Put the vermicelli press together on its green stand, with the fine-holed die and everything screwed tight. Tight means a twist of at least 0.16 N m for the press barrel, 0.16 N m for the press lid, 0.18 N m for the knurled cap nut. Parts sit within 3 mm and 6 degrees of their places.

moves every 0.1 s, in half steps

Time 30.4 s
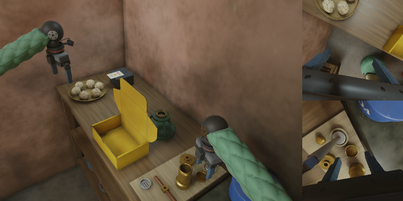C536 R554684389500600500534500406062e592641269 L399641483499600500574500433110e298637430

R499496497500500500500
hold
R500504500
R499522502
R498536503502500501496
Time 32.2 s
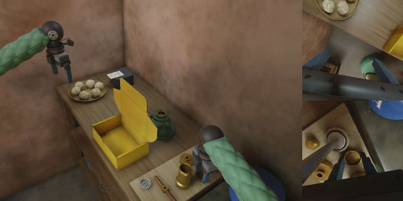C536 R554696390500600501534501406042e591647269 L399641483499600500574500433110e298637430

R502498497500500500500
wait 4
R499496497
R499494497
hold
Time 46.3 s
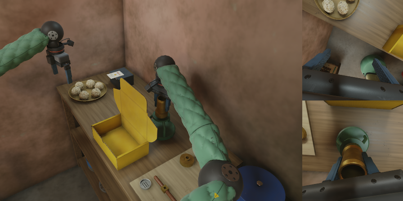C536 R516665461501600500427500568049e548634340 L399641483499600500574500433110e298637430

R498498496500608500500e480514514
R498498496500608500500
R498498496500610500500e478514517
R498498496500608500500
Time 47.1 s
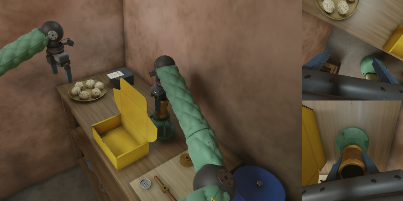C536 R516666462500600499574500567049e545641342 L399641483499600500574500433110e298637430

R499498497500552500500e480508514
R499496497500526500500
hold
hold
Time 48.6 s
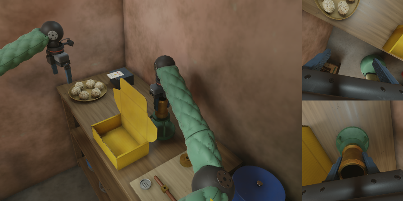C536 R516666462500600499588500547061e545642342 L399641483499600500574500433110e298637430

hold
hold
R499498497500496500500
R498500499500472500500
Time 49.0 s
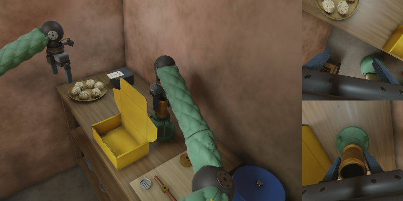C536 R516666461500600499586501551060e545642342 L399641483499600500574500433110e298637430

R497500501500444500500e488484512
R497498498500420500500e503440507
R500496496500400500500e511410502
R505492496501392503500e502430504
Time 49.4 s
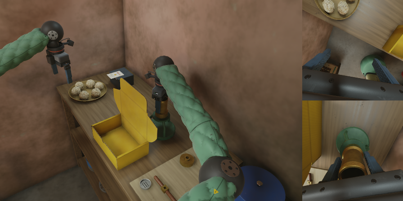C536 R515666462501600499537501593060e548630340 L399641483499600500574500433110e298637430

R503494495501390503500e493472508
R499496497501392503500
R501498498500396500500
R501496498500396500500e485496514
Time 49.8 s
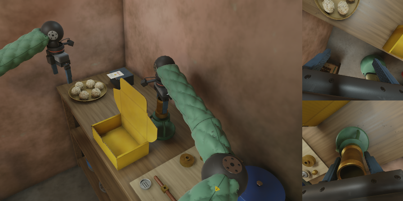C536 R516666462500600499457501590060e549626340 L399641483499600500574500433110e298637430

R500496496500394500500 Le507502504
R500494496500396500500
R499496497500398500500
R499500497499396502500
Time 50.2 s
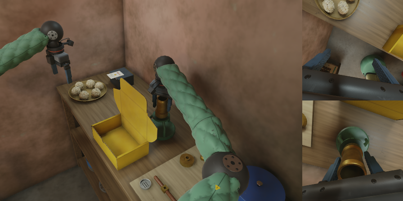C536 R515666462501600499405501532060e549625340 L399641483499600500574500433110e298637430

R499496497499396502500e486502512
R499496497500392500500
R500494496502394501500
R500496496502394501500e488502512
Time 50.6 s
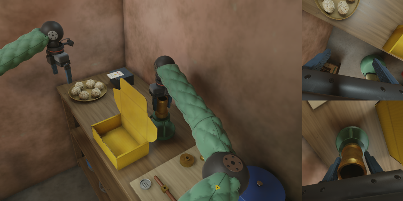C536 R515666461500600500412500452060e549625339 L399641483499600500574500433110e298637430

R502496497500396500500
R501496498500398500500e482500515
R499498497500394500500 Le510512506
R500496496500392500500e485502514
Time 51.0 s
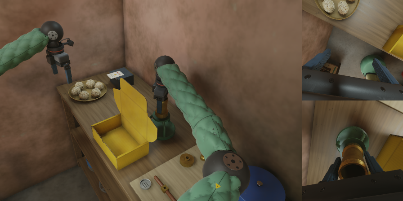C536 R516666461500600500474500403060e549623339 L399641483499600500574500433110e297636430

R500498496500406500500 Le512512507
R499496497502436501500e485498514
R499498497500464500460
R501494498500486500460
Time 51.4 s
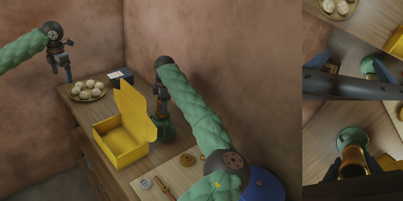C536 R516666461500600500516500401060e549622339 L399641483499600500574500433110e298637430

R500498496500496500460
R500496496500500500460
R501496498500500500490
R499496497500500500490
R501496498500514500490
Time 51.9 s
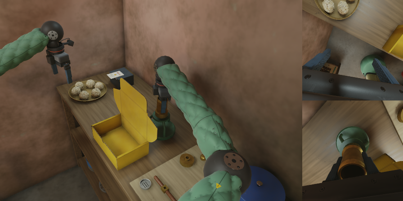C536 R516666461500600500517500401048e550622339 L399641483499600500574500433110e298637430

R501496498500538500500
R501496498500564500500
R501496498500588500500e483510513
R499496497500604500500
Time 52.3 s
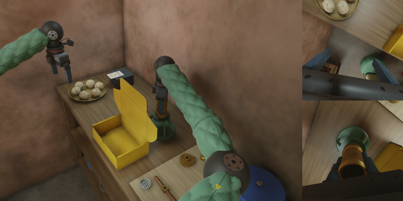C536 R516666461500600500473500404048e550623339 L399641483499600500574500433110e298637430

R499496497500610500500e484508516
R499496497500608500500
R499496497500610500500e482506515 Le509506505
R499496497500608500500
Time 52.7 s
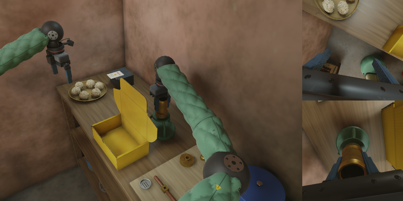C536 R516666461500600500410500456048e550624339 L399641483499600500574500433110e297636430

R499496497500610500500
R498496496498608499500e482504515
R498496496498610499500
R498496496500608500500
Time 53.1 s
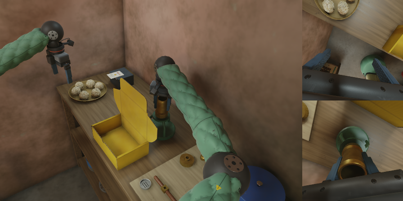C536 R516666462500600500407500537048e550625339 L400641483499600500574500433110e298637430

R498496496500608500500e483512513
R498496496498608499500 Le510510506
R498496496500608500500e482510515
R498496496500606500500
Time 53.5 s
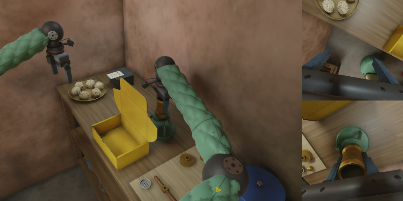C536 R516666462500600500465500594048e549627339 L399641483499600500574500433110e298637430

R498496496500608500500e483508513
R498496496500606500500 Le512512507
R497496498500608500500e481506517
R497496498500608500500
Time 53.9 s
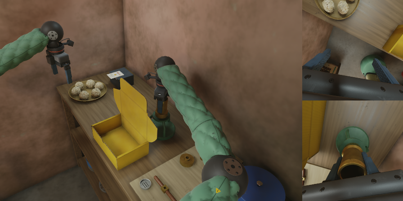C536 R516666462500600500545500589048e549628339 L399641483499600500574500433110e298638430

R497496498500596500500
R497496498500574500500
R498496499500544500500
hold
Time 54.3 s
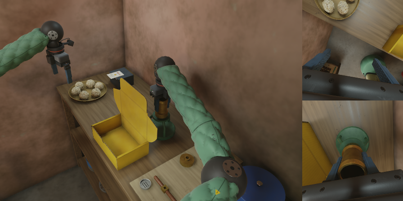C536 R516666461500600500586500551048e549629340 L399641483499600500574500433110e298638430

R498496499500502500500
hold
R500496496500500500500
hold
hold
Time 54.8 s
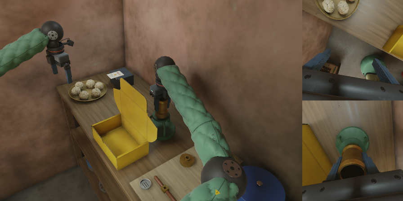C536 R516666461500600500587500550048e549630340 L399641483499600500574500433110e298638430

R499496497
hold
R499496497500500500514
R499496497500500500512
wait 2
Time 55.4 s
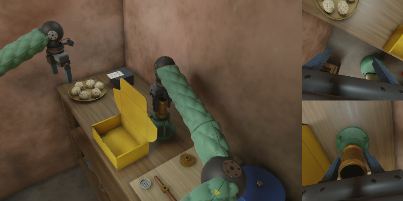C536 R516666461500600500587500550061e549630340 L399641483499600500574500433110e298638430

R499498497500486500500
R499496497500458500500
R499496497500430500500
R499496497500408500500e485492514
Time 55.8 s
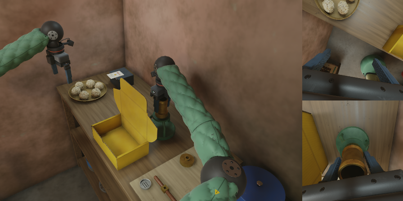C536 R516666462500600499568501573060e549629340 L399641483499600500574500433110e298638430

R499496497500396500500 Le510504506
R499494497500392500500
R499494495499392502500
R500500496499394502500
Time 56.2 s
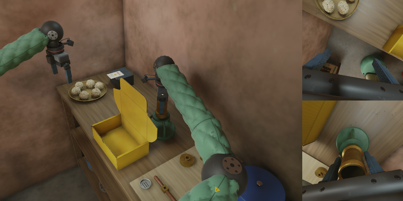C536 R515666461500600499494501600060e549627340 L399641483499600500574500433110e298638430

R501496498500394500500
R499496497500394500500e486494512
R499496497500392500500
R502496497500394500500
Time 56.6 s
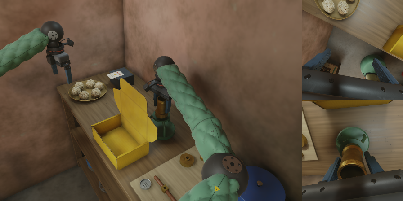C536 R515666462501600499422501563060e549626340 L399641483499600500574500433110e298638430

R500496496499396502500e486502512
R499496497499396502500
R501496498502392501500e487500513
R499498497502390501500
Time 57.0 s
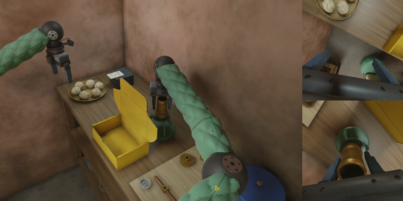C536 R515666461500600500401500486060e549625339 L399641483499600500574500433110e298637430

R500494496500392500500
R500496496500392500500e483498513 Le510510506
R499496497500394500500
R499496497500392500500
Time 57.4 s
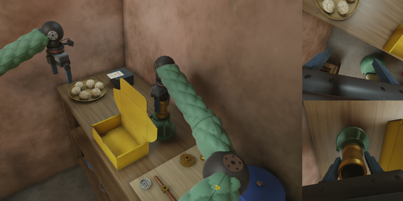C536 R516666461500600500443500418060e549624339 L399641483499600500574500433110e298637430

R499498497500394500500e485502510
R500498496502402501500 Le510506506
R500496496500428500500
R499494497500456500460
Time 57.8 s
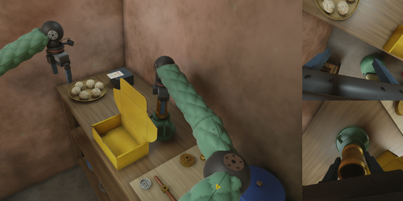C536 R516666461500600500510500400060e550623339 L399641483499600500574500433110e298637430

R499498497500478500460
R501496498500494500460
R501496498500500500490
R501496498500508500490
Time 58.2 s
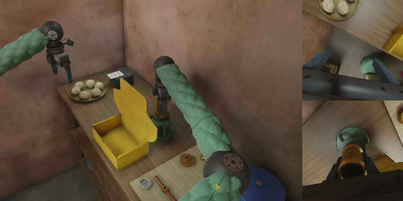C536 R516666461500600500520500402048e550623339 L399641483499600500574500433110e298637430

R502498497500530500490
R502498497500556500500
R502498497500584500500e484506516
R500496496500602500500 Le510508506
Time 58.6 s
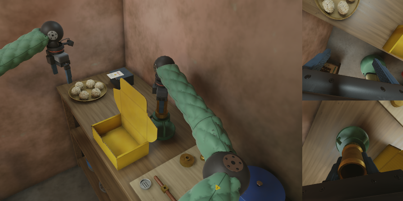C536 R515666461500600500481500402048e550624339 L399641483499600500574500433110e298637430

R500496496500610500500e485510514
R500496496500608500500 Le512514507
R500498496500608500500e485506514
R499498495500610500500
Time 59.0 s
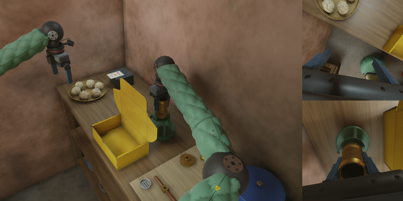C536 R516666462500600500414500448048e549625339 L399641483499600500574500433110e298637430

R500498493500608500500e486508512
R500498493500608500500
R500498493500608500500
R500498493500610500500e484510516
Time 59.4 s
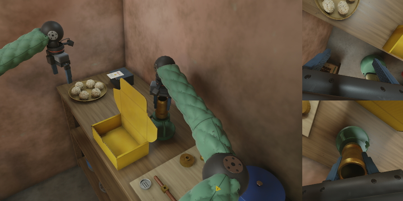C536 R516666462500600500404500529048e549626339 L399641483499600500574500433110e297636430

R499498495500608500500
R499498495500608500500e484506516
R497498493500606500500
R497498493500610500500
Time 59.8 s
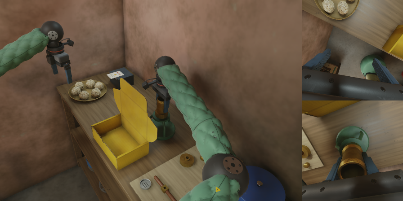C536 R516666462500600500457500590048e549627339 L399641483499600500574500433110e298638430

R497498493500606500500e484510516
R496498495500610500500 Le507502504
R496496495500610500500
R496496495500608500500
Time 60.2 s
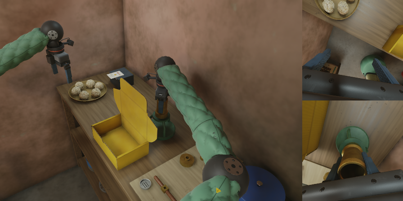C536 R516666461500600500536500593048e550627339 L399641483499600500574500433110e298637430

R496496495500602500500
R498496496500582500500
R497496498500554500500
R497496498500526500500
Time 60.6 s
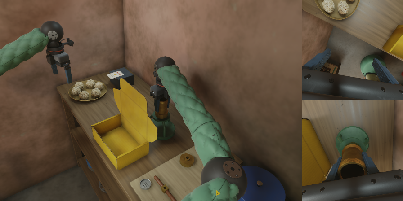C536 R516666461500600500584500555048e549630339 L399641483499600500574500433110e298637430

hold
hold
R497496498500500500514
R497496498500500500512
hold
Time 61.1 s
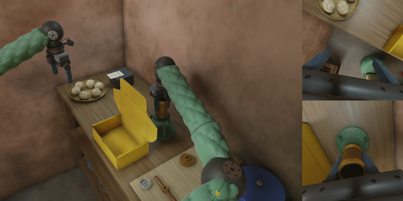C536 R516666461500600500585500552052e549630340 L399641483499600500574500433110e298637430

hold
R499496497500488500500
R500496496500462500500e486496512
R500496496500434500500
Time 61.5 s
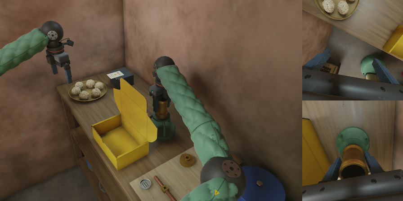C536 R516666461500600499578501563060e549630340 L399641483499600500574500433110e298637430

R499496497500410500500
R499498497500398500500e485494514
R499496497500394500500
R501494498499394502500
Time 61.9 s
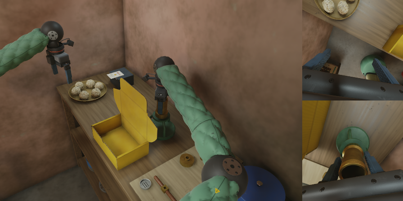C536 R515666461500600499513501599060e549628340 L399641483499600500574500433110e298638430

R500496496499392502500e486496512
R500498496500390500500
R502496497500392500500
R499496497500390500500e485498514
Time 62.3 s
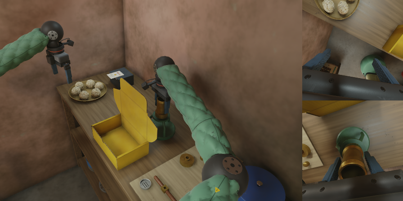C536 R516666461501600499436501577060e549627339 L399641483499600500574500433110e298638430

R499496497500392500500
R499496497500390500500
R499500497499392502500e488504512
R499496497499390502500
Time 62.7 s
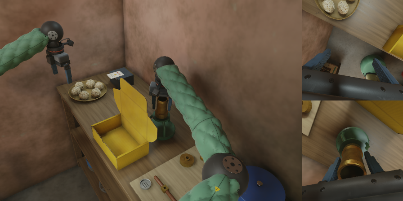C536 R515667461501600499400501505060e549626339 L399641483499600500574500433110e298637430

R500494496500390500500
R500498496502392501500e487500511
R501496498502392501500
R499494497500392500500
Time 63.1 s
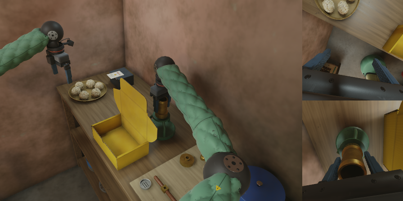C536 R516666461500600500430500428060e550624339 L399641483499600500574500433110e298637430

R500496496500392500500e484502516
R500498496500390500500 Le510508506
R499496497500404500500
R499498497500434500500e484504511
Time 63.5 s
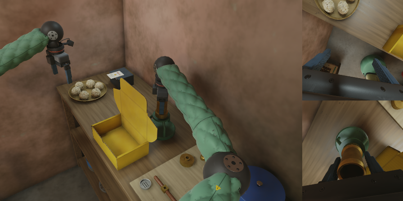C536 R516666461500600500501500400060e550624339 L399641483499600500574500433110e298637430

R499496497500460500460 Le509506505
R501496498500484500460
R499494497500496500460
R500496496500500500490
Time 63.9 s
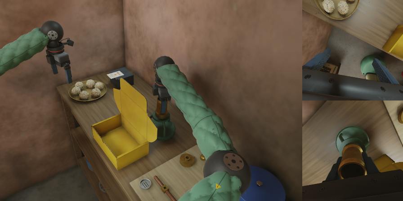C536 R516666461500600500520500402049e550623339 L399641483499600500574500433110e298637430

R500496496500512500490
R500496496500536500490
R500498496500562500500
R500498496500584500500
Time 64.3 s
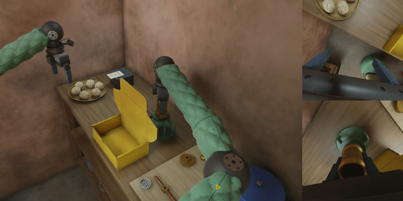C536 R516666461500600500494500400049e550624339 L399641483499600500574500433110e298637430

R500498496500598500500e485512514
R500498496500604500500 Le510508506
R499498495500606500500e485508514
R500498493500606500500 Le514516508
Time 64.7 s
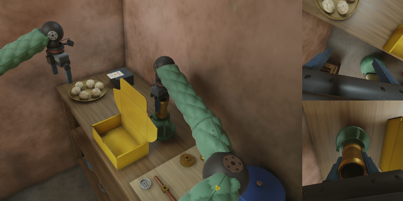C536 R515666461500600500426500433049e550625339 L399641483499600500574500433110e298637430

R500498493500606500500e485504514
R500498493500606500500
R498496492500604500500
R498496492500604500500
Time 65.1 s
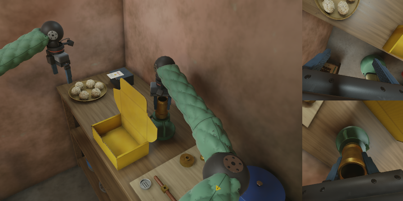C536 R516666462500600500400500508049e550626339 L399641483499600500574500433110e298637430

R498496492500602500500e485508514
R497496493500606500500
R497496493500604500500
R497496493500606500500e484508516
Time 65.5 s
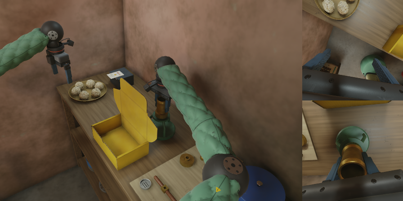C536 R516667462500600500436500577049e549627339 L399641483499600500574500433110e298637430

R495496492500606500500
R495496492500608500500
R495496492500604500500e482510515
R494496494500604500500e482506515 Le507500504
